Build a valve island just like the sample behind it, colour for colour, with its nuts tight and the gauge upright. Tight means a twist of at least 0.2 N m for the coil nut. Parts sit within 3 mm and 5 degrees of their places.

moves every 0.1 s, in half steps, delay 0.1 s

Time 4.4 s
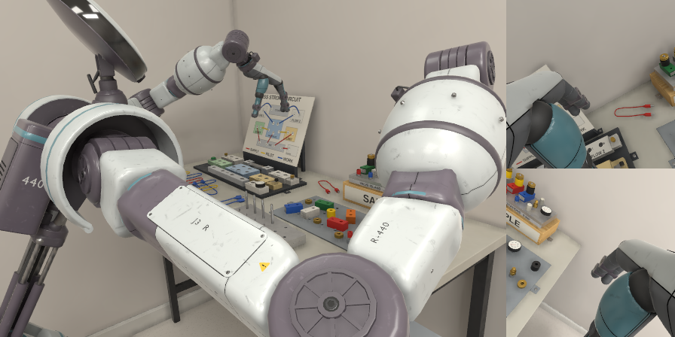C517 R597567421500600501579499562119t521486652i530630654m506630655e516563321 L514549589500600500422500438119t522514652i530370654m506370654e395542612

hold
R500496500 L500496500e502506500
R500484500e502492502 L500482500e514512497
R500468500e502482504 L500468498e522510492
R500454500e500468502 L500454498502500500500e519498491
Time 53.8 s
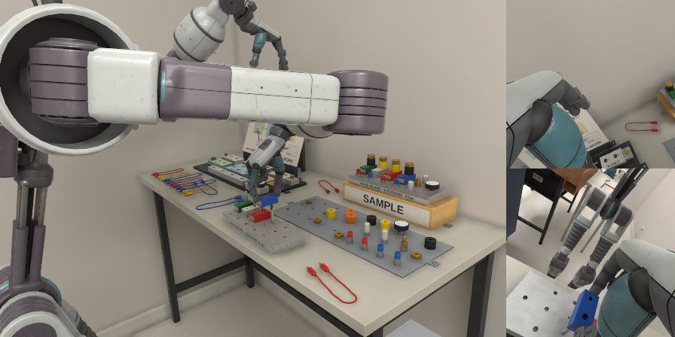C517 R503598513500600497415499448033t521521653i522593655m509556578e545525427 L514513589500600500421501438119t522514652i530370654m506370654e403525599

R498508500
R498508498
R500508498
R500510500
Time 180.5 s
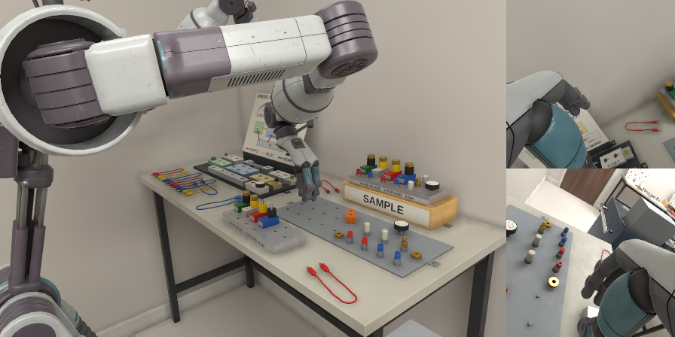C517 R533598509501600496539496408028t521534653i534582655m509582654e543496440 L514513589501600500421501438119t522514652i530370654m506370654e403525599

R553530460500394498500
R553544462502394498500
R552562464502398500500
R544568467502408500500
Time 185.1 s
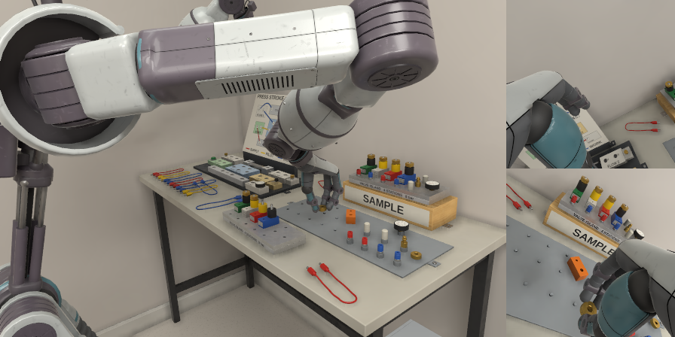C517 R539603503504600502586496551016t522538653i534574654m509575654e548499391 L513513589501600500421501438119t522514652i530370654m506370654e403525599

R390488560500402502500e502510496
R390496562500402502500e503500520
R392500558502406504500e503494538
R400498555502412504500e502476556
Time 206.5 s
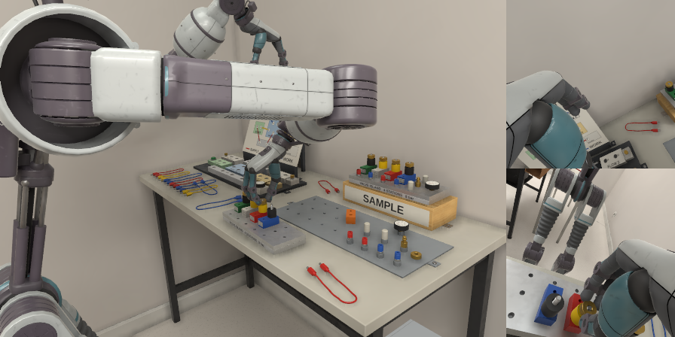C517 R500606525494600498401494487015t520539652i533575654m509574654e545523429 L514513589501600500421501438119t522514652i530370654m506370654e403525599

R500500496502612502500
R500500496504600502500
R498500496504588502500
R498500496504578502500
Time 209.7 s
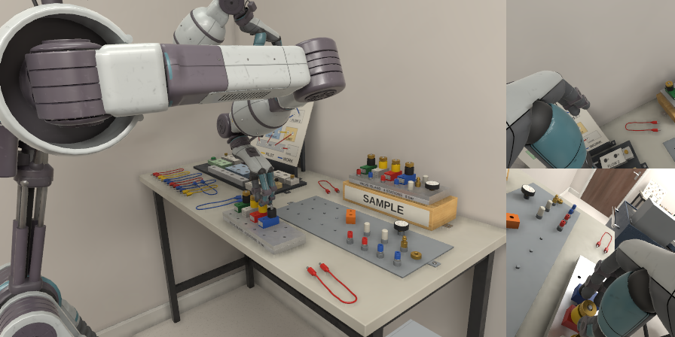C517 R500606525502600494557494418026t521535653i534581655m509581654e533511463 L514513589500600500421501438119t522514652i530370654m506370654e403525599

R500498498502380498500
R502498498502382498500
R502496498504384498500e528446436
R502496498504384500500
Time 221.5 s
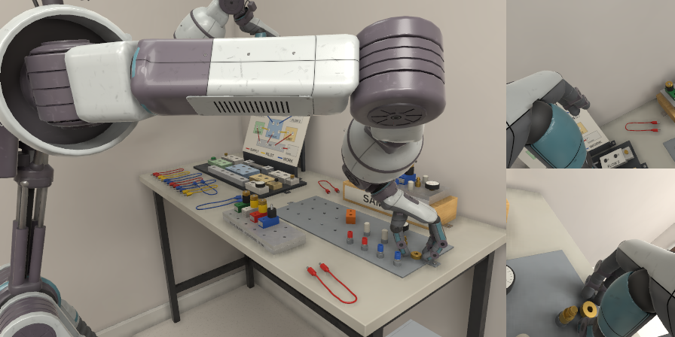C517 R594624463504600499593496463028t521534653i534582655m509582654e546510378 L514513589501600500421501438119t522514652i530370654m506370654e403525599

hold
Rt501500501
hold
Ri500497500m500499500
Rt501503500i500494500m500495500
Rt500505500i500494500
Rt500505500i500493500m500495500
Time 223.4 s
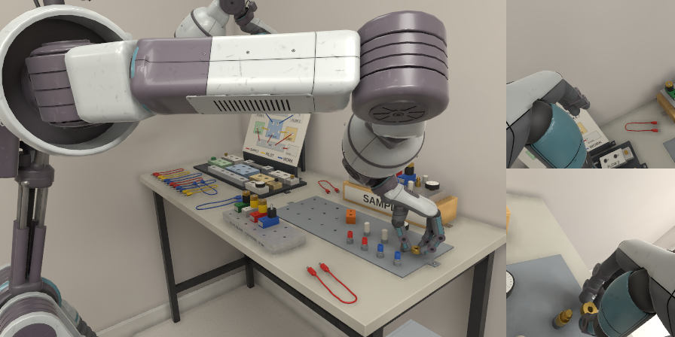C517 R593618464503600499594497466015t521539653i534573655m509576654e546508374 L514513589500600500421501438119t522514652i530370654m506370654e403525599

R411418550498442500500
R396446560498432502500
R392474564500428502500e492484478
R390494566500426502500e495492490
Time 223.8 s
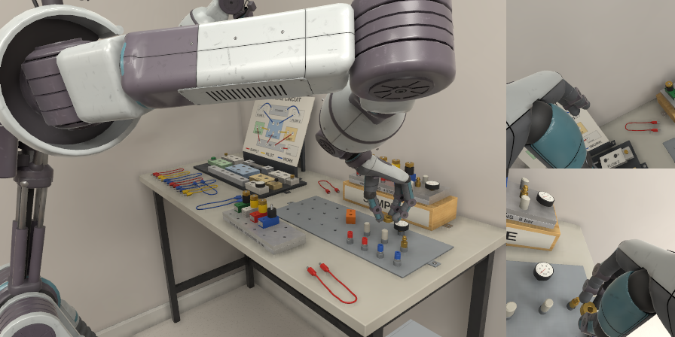C517 R572600476504600500599496511015t521539654i534573655m509575654e543499366 L513513589501600500421501438119t522514652i530370654m506370654e403525599

R390500566500426502500e497514488
R390500566502426504500
R388506562502426504500
R390500564502426502500
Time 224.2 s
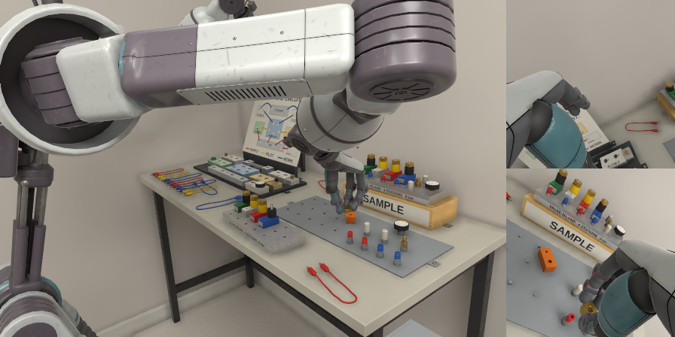C517 R552600488504600501583497555015t521539654i534573655m509575654e543501366 L514513589500600500421500438119t522514652i530370654m506370654e403525599

R388502564502426504500e508510526
R388504566502426504500
R390502566502426504500
R398498563500430502500e515480569
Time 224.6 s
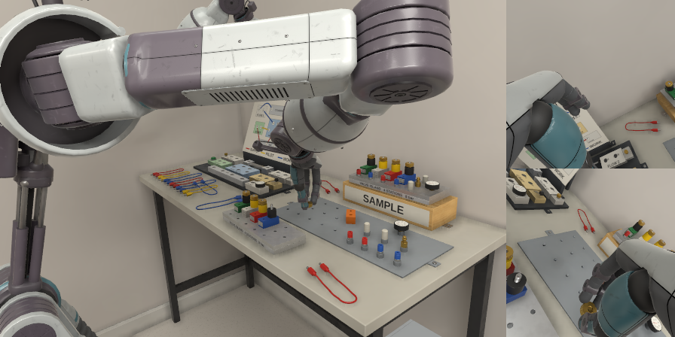C517 R528600501503600502543497590015t521539654i534573655m509575654e545502373 L514513589500600500421501438119t522514652i530370654m506370654e403525599

R408502557500436502500e513488569
R429504541500452504500
R456502527502470504500
R481500513502486504500
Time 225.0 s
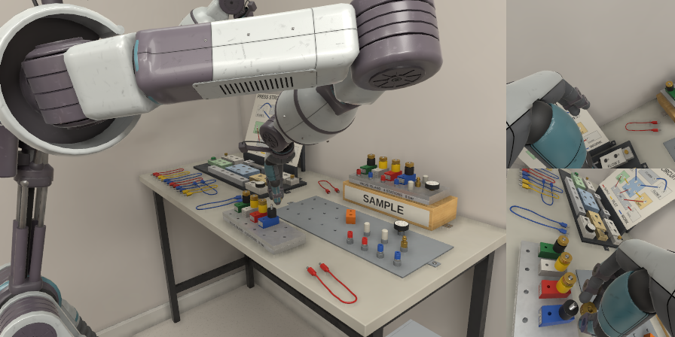C517 R509600512501600503499497600015t521539654i534573655m509575654e548498387 L514513589500600500421501438119t522514652i530370654m506370654e403525599

R494502504
hold
hold
hold
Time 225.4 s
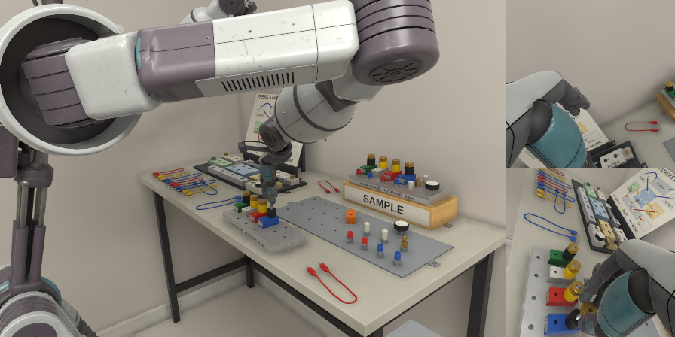C517 R507600514500600504493496600015t521539654i534573655m509575654e548497390 L514513589500600500421501438119t522514652i530370654m506370654e403525599

R498504500
R498508498
R500510498
R500508500
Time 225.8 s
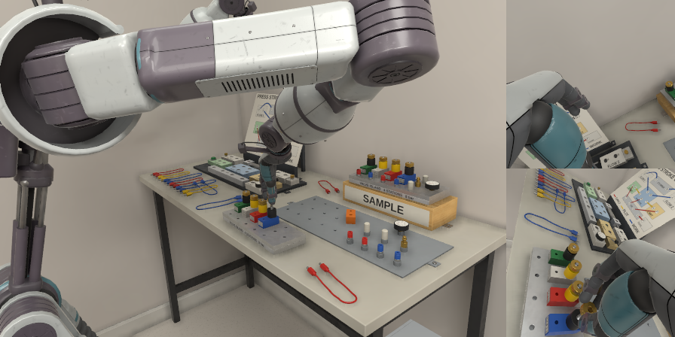C517 R506601514500600504493496600015t521539654i534573655m509575654e548498390 L514513589501600500421501438119t522514652i530370654m506370654e403525599

R500508502
R500508502
R500508500
R500508500
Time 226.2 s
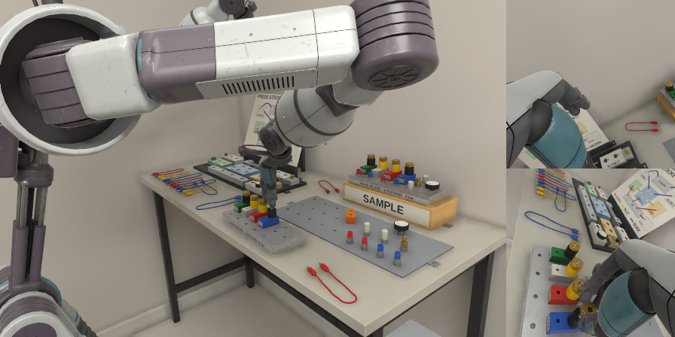C517 R506603514499600504493496600015t521539654i534573655m509575654e548499390 L514513589501600500421501438119t522514652i530370654m506370654e403525599

R500508500
R500508500
R500508500
R500508500
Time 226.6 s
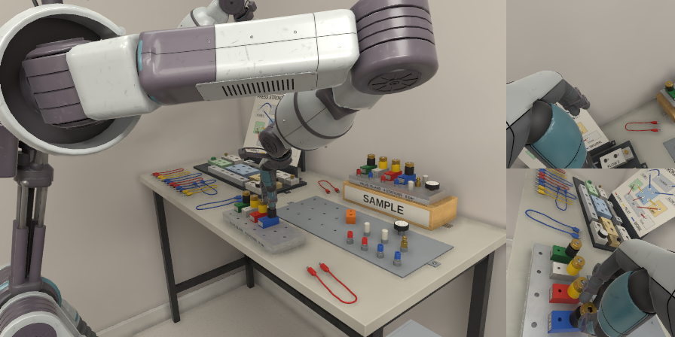C517 R506604514500600504493496600015t521539654i534573655m509575654e548501390 L514513589501600500421501438119t522514652i530370654m506370654e403525599

hold
hold
hold
R500502500500522500500
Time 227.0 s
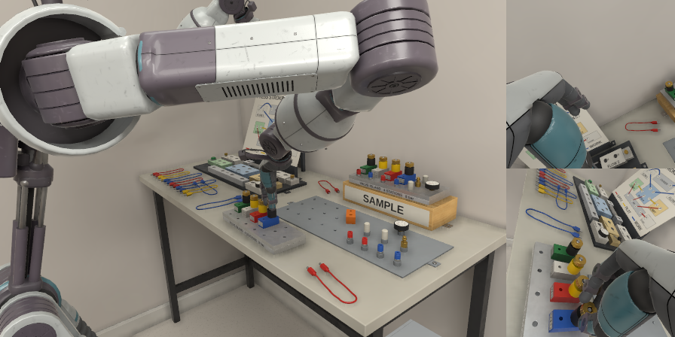C517 R506605514500600504493496600015t521539654i534573655m509575654e548501390 L514513589501600500421501438119t522514652i530370654m506370654e403525599

R498502500500548500500e499564484
R498502500500572498500
R498502500502588498500e500576526
R498502502502598498500
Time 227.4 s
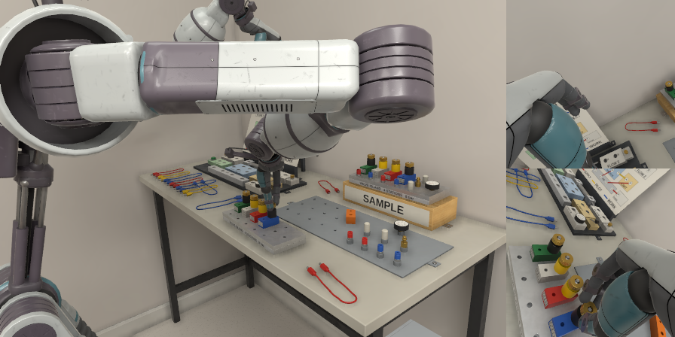C517 R506605514501600503532497595015t521539654i534573655m509575654e548512389 L514513589500600500421501438119t522514652i530370654m506370654e403525599

R498502502502602498500
R498502502500604496500e494562613
R500502502498610496500
R500502502498610496500
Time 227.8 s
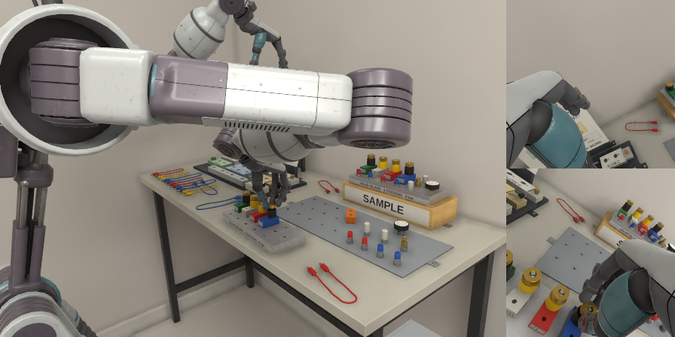C517 R506605514502600503588496548015t521539654i535573655m509575654e548525404 L514513589500600500421501438119t522514652i530370654m506370654e403525599

R498502502496606496500e475554622
R498502502496602496500e479496626
R500502502496598496500e485438625
R500500502496596496500e484422609
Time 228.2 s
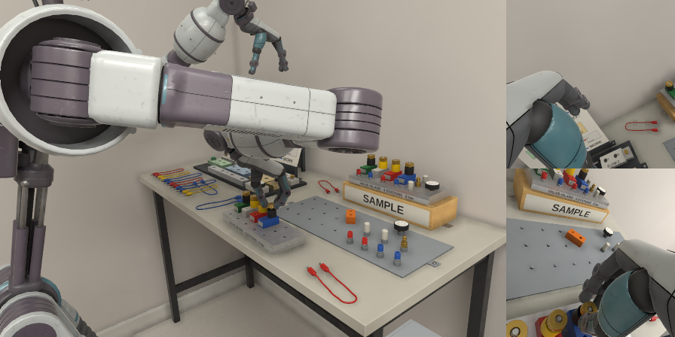C517 R506605514504600501596497474015t521539654i535573655m509575654e544534428 L514513589500600500421501438119t522514652i530370654m506370654e403525599

R502502502496602498500e482438587
R502502502496608500500e483436573
R502502500496612502500e484424561
R502500500496614502500m499495497e492450533
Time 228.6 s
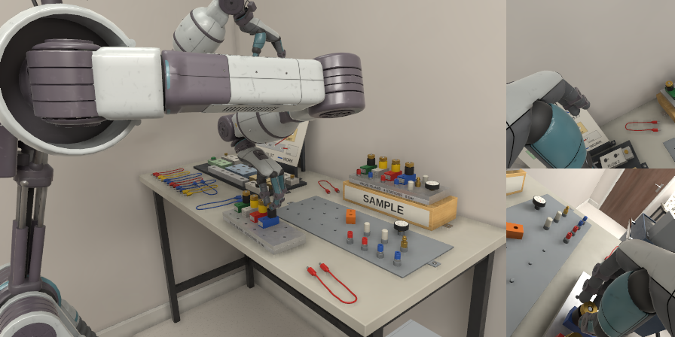C517 R507605514503600497552496415014t521539653i535573655m509575654e541519446 L514513589500600500421501438119t522514652i530370654m506370654e403525599

R502498500498616502500
R502500500498616502500e512528467
R504500500498614502500
R502500498500614502500
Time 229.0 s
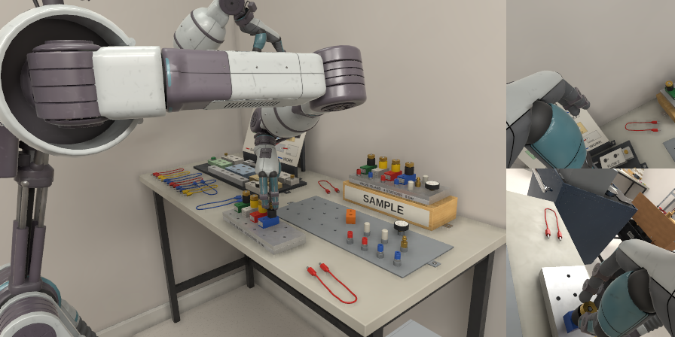C517 R507605514499600495472495404014t521539653i535573655m508575654e541516447 L514513589501600500421501438119t522514652i530370654m506370654e403525599

R502500498500614502500
R502500498500614504500e525518398
R502500496502616504500
R500500496502616502500
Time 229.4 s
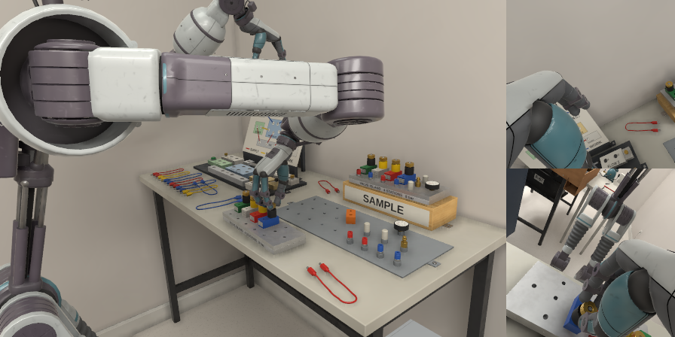C517 R507605514496600497406495466014t521539654i535573655m508575653e547521424 L514513589501600500421501438119t522514652i530370654m506370654e403525599

R500500496502614502500
R500500498504614502500e507492369
R498500498506604502500
R498500498506590502500
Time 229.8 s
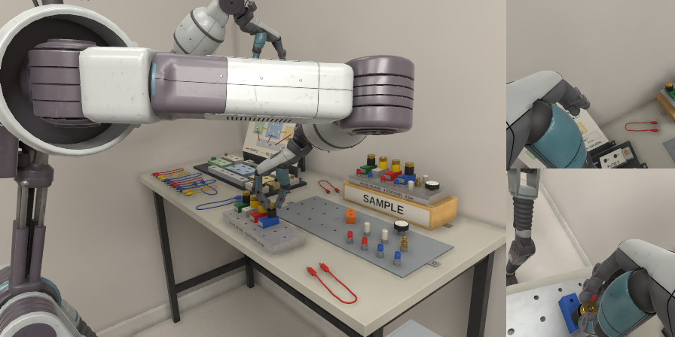C517 R507605514496600501411496545014t521539654i535573655m508575653e549519400 L514513589501600500421501438119t522514652i530370654m506370654e403525599

R500502498504582502500
R500502500504570502500t501510497i498494498m500496499
R498500500504558502500e498458468
R498500500504546502500
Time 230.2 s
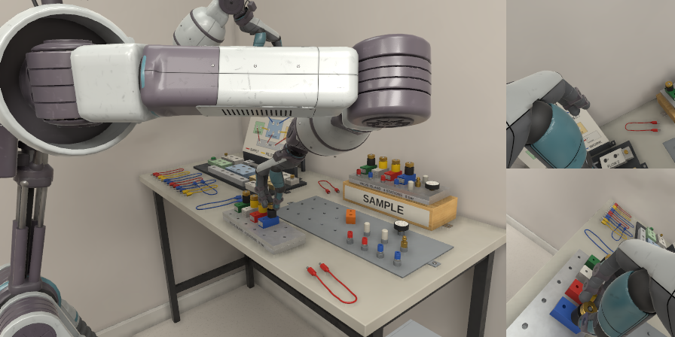C517 R506605514497600504441495580014t521539653i534573655m508575653e548514390 L514513589501600500421501438119t522514652i530370654m506370654e403525599

R498500500504528500500
hold
hold
hold
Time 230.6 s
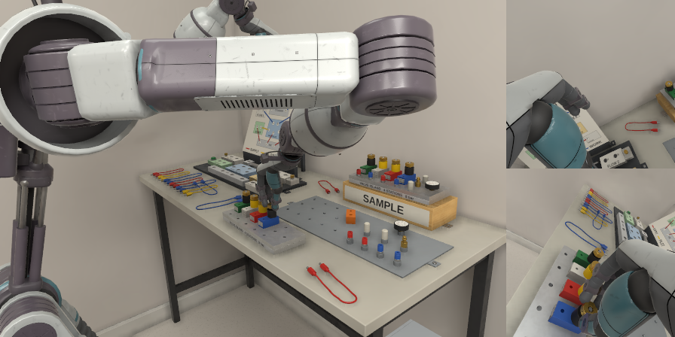C517 R506605514498600506456494589014t520539653i534573655m508575654e548509387 L514513589500600500421501438119t522514652i530370654m506370654e403525599

R500500502t501505499i499497499m500498499
R502500502500496500500t500501500i500499500m500499500
R502500502500478500500t500499500i500501500m500501500e500528502
R502502502500460500500i500501500e500548504
R504502502498444502500t500500499i500501500m500502500e497570516
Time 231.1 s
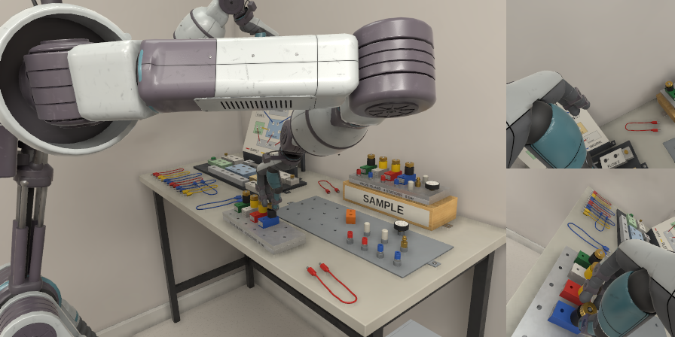C517 R506605514497600506446494584017t521537654i534574655m508575654e548514388 L513513589501600500421501438119t522514652i530370654m506370654e403525599

R504500502498430502500t500499500i500501500m500502500
R502500502500418502500t500496500i500505500m500505500
R498502502500406502500i499506499
R498500504498394500500t501499500i499507499
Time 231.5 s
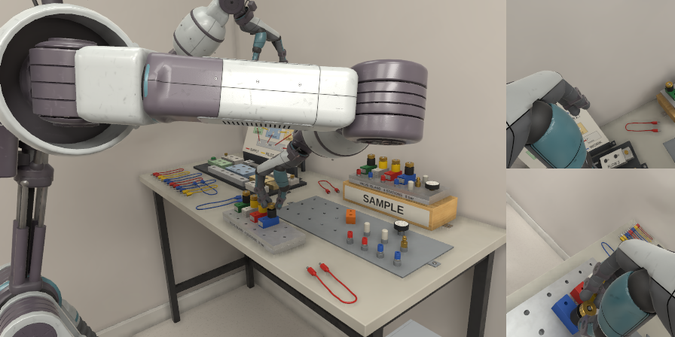C517 R507605514495600504415493553022t520536653i534577655m508578654e548523395 L514513589500600500421501438119t522514652i530370654m506370654e403525599

R500498506498386500500i500503500
R500500506496384500500i500499500
R496500504496386498500i500498500m501500500e484482638
R496498502496386496500
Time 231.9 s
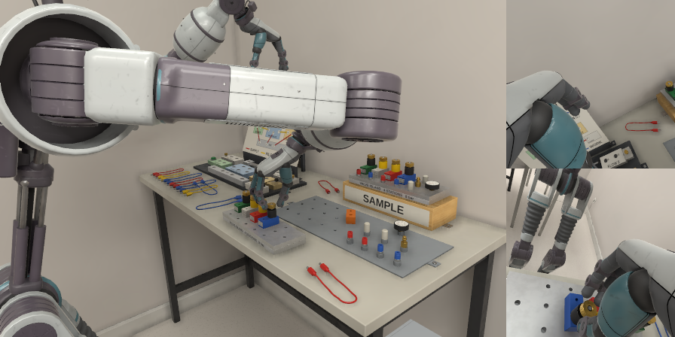C517 R507606514492600499406493466027t521534653i534582655m508581654e546525425 L514513589500600500421501438119t522514652i530370654m506370654e403525599

R498498502496384496500e476468616
R496500500496384498500e475484596
R496500502498386498500
R498500502498386496500
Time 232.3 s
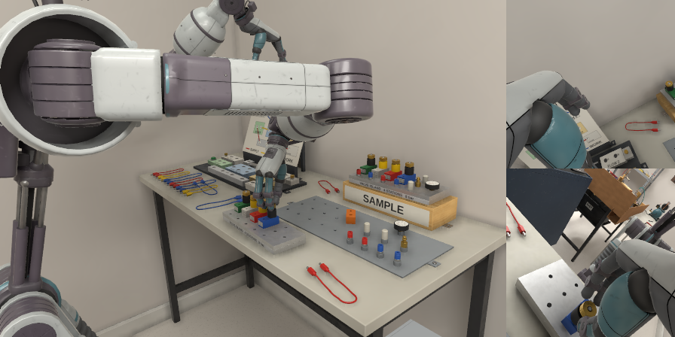C517 R507605514495600495453494412026t521535653i534581655m509581654e542521441 L514513589500600500421500438119t522514652i530370654m506370654e403525599

R498498500498386496500
R496498498498386496500
R496498498500384496500e495450518
R498498498500384498500
